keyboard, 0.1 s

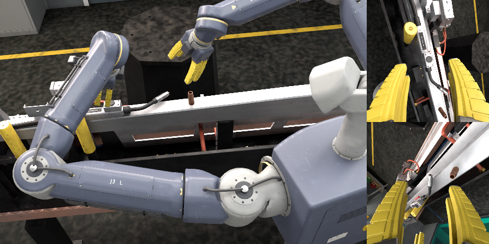R -49 794 960, -41 88 24, 50 43 -75, 81. L -293 777 856, -30 88 36, 6 -36 93, 81. Camera 2008, -4 74 67, 100 6 0

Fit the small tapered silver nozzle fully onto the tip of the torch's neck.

esc
